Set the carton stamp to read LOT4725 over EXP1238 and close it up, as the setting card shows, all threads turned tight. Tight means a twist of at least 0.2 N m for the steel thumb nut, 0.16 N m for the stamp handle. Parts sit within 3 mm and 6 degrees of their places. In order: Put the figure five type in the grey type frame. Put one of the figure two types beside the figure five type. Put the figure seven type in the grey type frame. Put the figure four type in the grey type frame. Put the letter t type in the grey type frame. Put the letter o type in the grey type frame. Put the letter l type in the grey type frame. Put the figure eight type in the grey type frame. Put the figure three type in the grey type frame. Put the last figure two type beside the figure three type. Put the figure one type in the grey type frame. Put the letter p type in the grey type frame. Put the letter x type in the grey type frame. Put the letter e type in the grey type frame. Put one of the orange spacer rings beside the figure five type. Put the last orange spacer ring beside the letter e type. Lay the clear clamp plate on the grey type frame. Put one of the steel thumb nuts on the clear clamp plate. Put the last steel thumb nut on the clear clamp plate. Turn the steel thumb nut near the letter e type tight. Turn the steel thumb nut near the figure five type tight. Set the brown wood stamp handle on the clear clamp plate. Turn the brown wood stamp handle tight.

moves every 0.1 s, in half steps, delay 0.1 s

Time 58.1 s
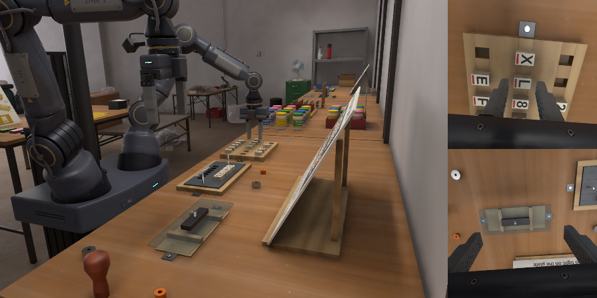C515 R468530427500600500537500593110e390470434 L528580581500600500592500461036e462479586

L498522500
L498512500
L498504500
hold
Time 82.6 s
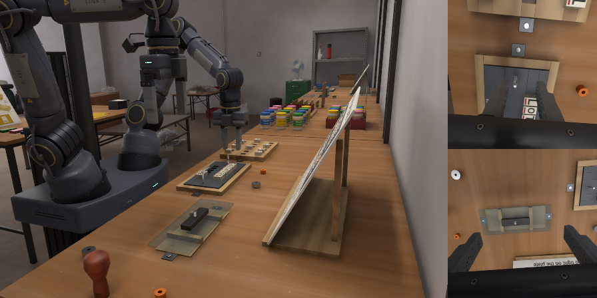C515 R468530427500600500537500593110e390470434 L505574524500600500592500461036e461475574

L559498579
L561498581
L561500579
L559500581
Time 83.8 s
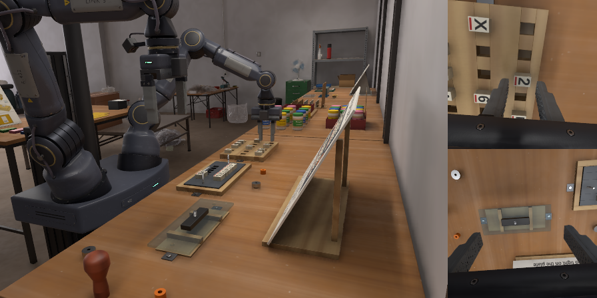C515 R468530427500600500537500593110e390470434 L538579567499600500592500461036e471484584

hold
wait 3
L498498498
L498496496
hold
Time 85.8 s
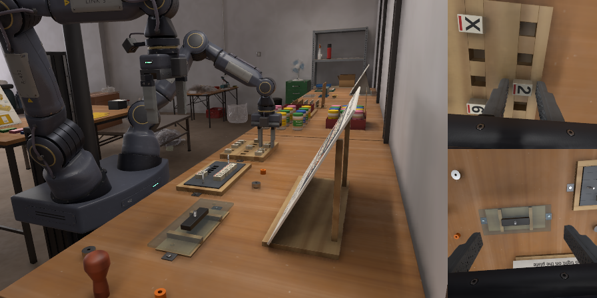C515 R468530427500600500537500593110e390470434 L538585566500600500592500461036e473486584

hold
hold
hold
hold
L498474500
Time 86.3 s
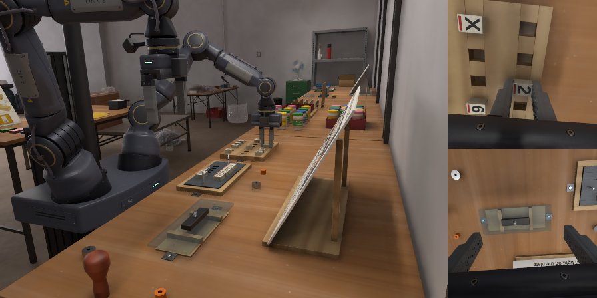C515 R468530427500600500537500593110e390470434 L538585566500600500592500461024e473486584

L496448498
L489428489
L478424474
L460444451
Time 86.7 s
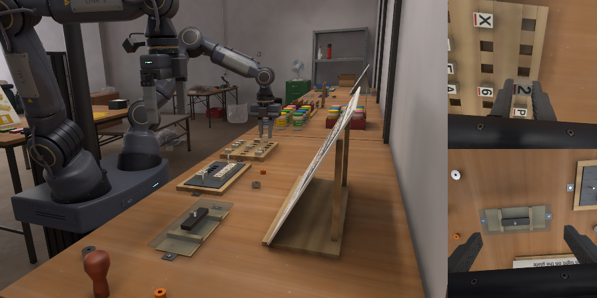C515 R468530427500600500537500593110e390470434 L537573565500600500592500461024e469483583

L444472432
L437488423
L435496421
L433498419
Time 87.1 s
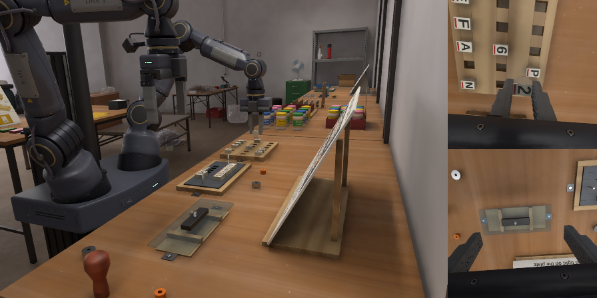C515 R468530427500600500537500593110e390470434 L525568550500600500592500462024e461477581

L435500421
L435498421
L435498421
L435498421
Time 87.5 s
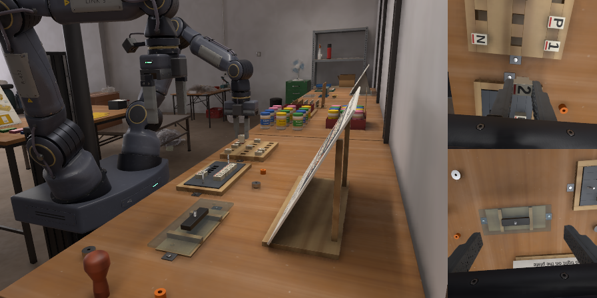C515 R468530427500600500537500593110e390470434 L511568532500600500592500462024e457474578

L435500423
L435500419
L435498419
L435498423
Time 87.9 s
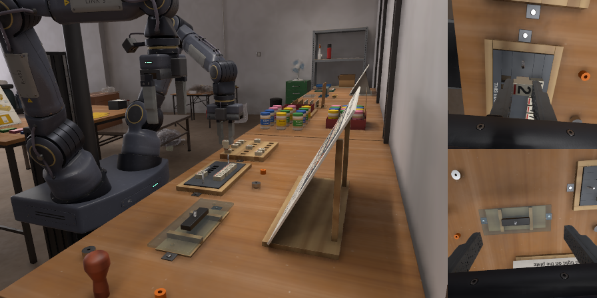C515 R468530427500600500537500593110e390470434 L497568515500600500592500462024e457473573

L435502423e519504466
L442518431e527508462
L451534444
L471540464
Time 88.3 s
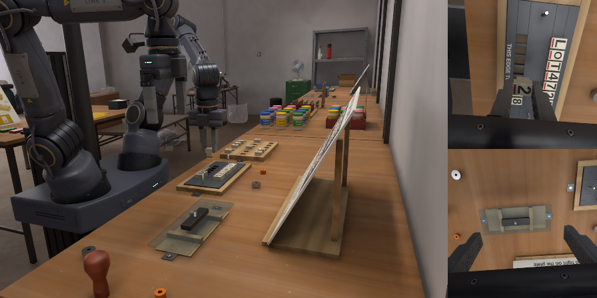C515 R468530427500600500537500593110e390470434 L484571499500600501592500462024e461474565

L487538485
L496524498
hold
hold
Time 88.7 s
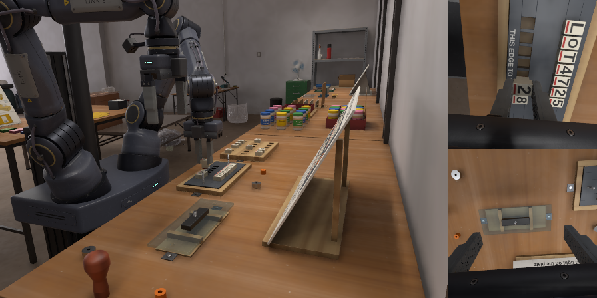C515 R468530427500600500537500593110e390470434 L481577496500600500592500461024e465476560

hold
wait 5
L498510502
L498522502
L500530502
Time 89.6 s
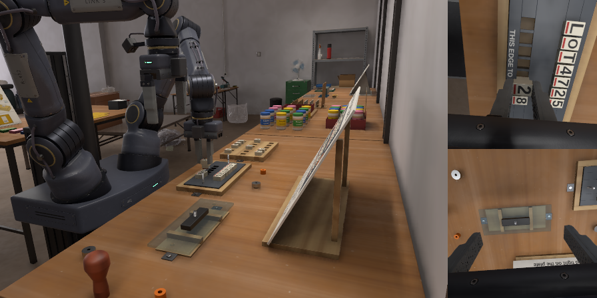C515 R468530427500600500537500593110e390470434 L481578496500600500592500461024e466476559

L500528500
L498524500
L498518502500502498512
L498508502
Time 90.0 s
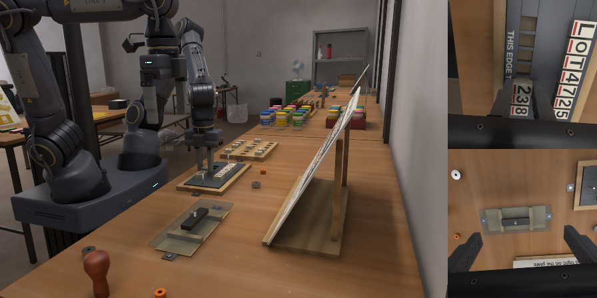C515 R468530427500600500537500593110e390470434 L481584496500600500592501461024e468478557

L498502500500500500500
hold
hold
hold
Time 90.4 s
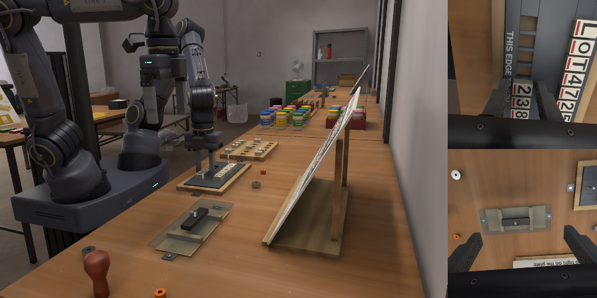C515 R468530427500600500537500593110e390470434 L481586496500600500592500461036e469478556

L500472502
L502448506
L518446523
L538454541
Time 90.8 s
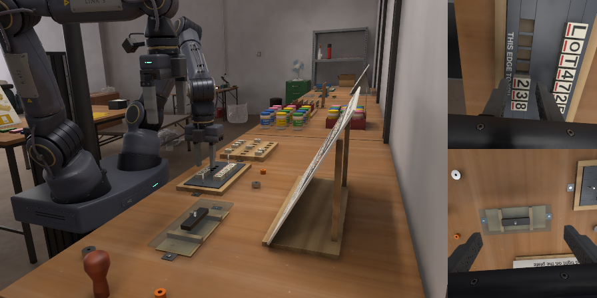C515 R468530427500600500537500593110e390470434 L482579497500600500592500461036e466477559

L557474557
L570490570
L573498576
L573500576
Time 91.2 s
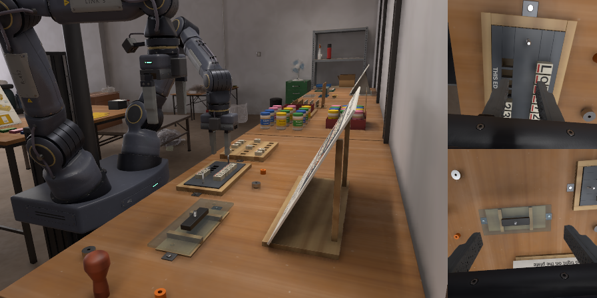C515 R468530427500600500537500593110e390470434 L496574510500600500592500461036e463475568

L573500576
L575498574
L573498574
L570500572
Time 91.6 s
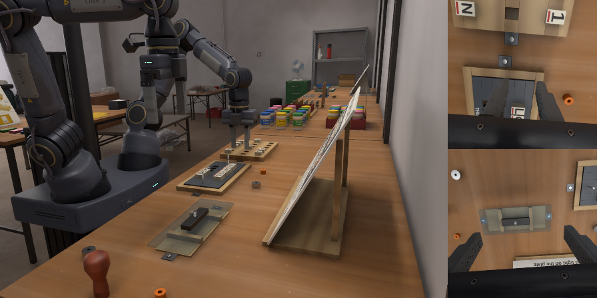C515 R468530427500600500537500593110e390470434 L512574526500600500592500461036e464477574

L566504569
L559510561
L540522541
L518532521
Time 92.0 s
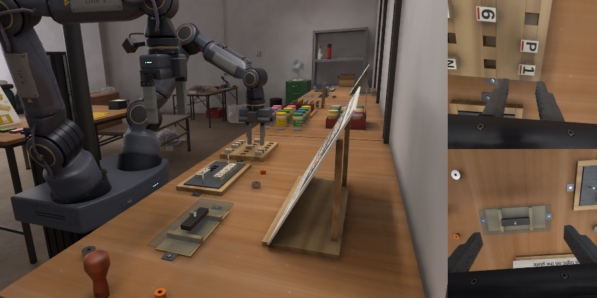C515 R468530427500600500537500593110e390470434 L526576540500600500592500461036e467480578

L504522506
hold
hold
hold
hold
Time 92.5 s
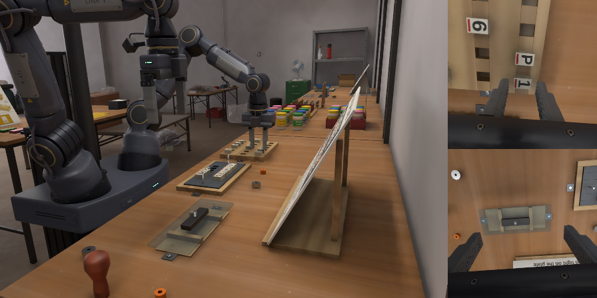C515 R468530427500600500537500593110e390470434 L528580542500600500592500461036e470482578

hold
L498498498
hold
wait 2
L498512500
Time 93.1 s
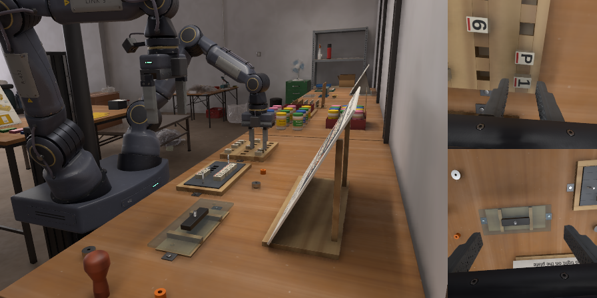C515 R468530427500600500537500593110e390470434 L528580541500600500592500461036e470482578

L498522500
L498524500
L498518500
L498510502
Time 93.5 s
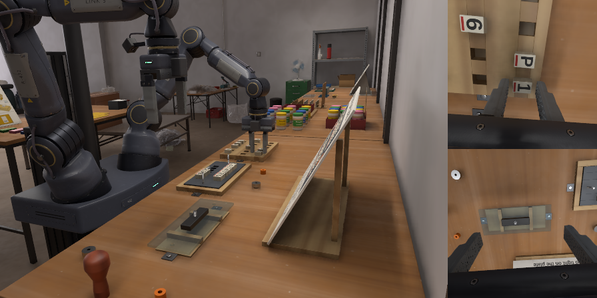C515 R468530427500600500537500593110e390470434 L528584541500600500592500461036e472483577

L498502502
hold
L498498500500500500477
hold
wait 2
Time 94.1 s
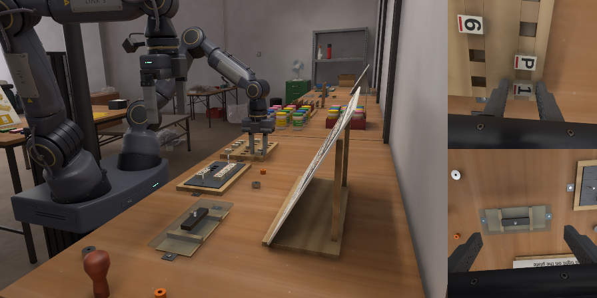C515 R468530427500600500537500593110e390470434 L528585541500600500592500461036e473484577

hold
hold
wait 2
L498472500
L496446498
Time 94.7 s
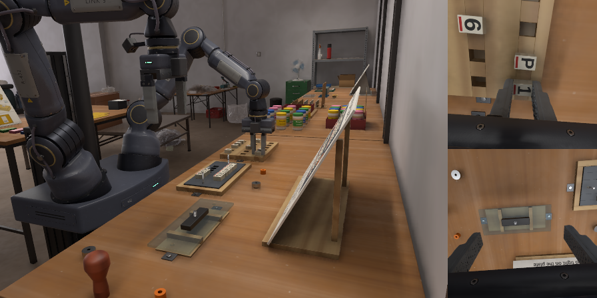C515 R468530427500600500537500593110e390470434 L528585541500600500592500461024e473484577

L485434489
L472438474
L452460454
L433482439
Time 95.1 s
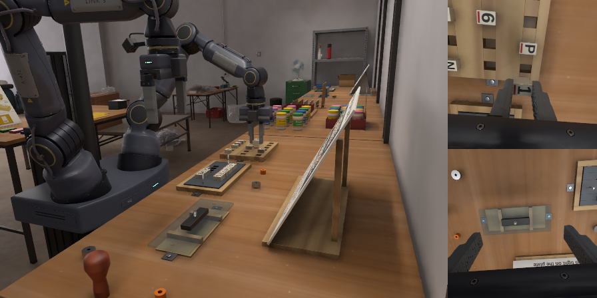C515 R468530427500600500537500593110e390470434 L525573539500600500592500461024e466479578

L426496432
L424498430
L424500430
L422500430
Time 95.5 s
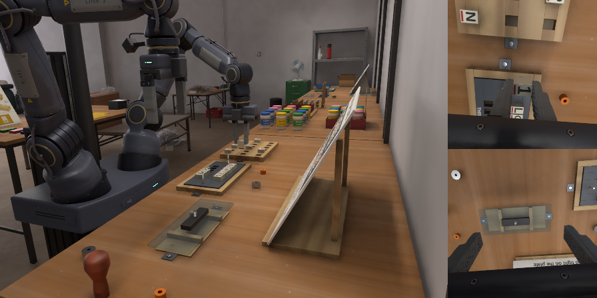C515 R468530427500600500537500593110e390470434 L509570524500600500592500461024e461476575

L422498428
L424500430
L428506434
L435516443
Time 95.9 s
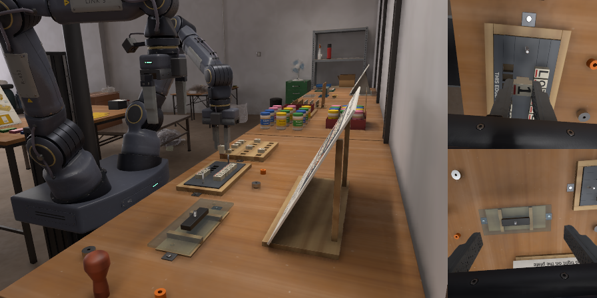C515 R468530427500600500537500593110e390470434 L493571509500600500592500461024e460474569

L459526465
L481532486
L494522497
hold
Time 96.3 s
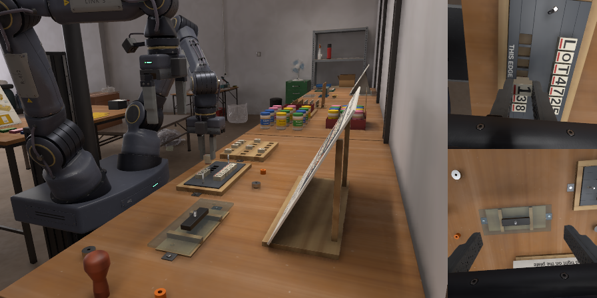C515 R468530427500600500537500593110e390470434 L483576501500600500592500461024e463475563

L498500500
hold
hold
L500510502
L498522502
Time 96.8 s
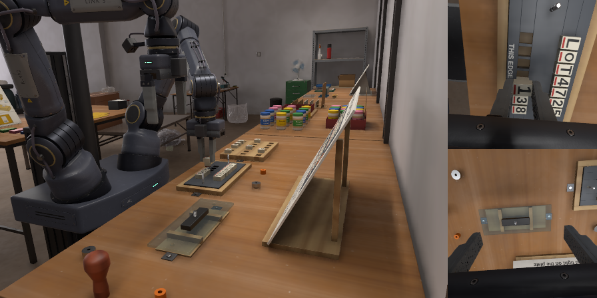C515 R468530427500600500537500593110e390470434 L483577500500600500592500461024e464475563

L498528502
L500528500
L500524500
L498518500498500500512
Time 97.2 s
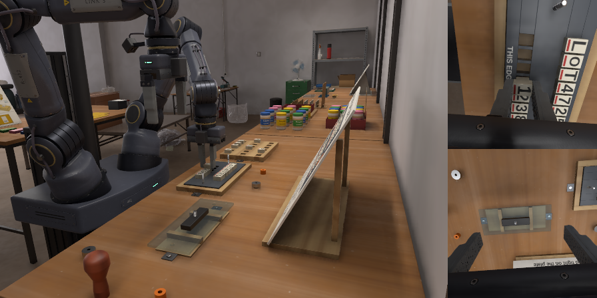C515 R468530427500600500537500593110e390470434 L483583500500600500592500461024e467477560

L498510502
hold
hold
hold
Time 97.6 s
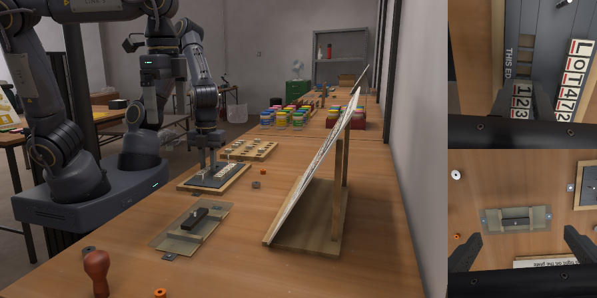C515 R468530427500600500537500593110e390470434 L483585500499600500592500461024e468477559

hold
hold
hold
L500470502
L504446506
